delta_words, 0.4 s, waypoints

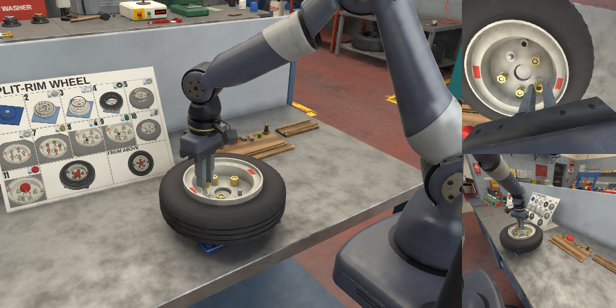R -51 469 738, 0 100 0, -54 -1 -84, 16. Base. Camera 573, 1 48 88, 100 -2 0

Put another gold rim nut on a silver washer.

R left 2 close 16
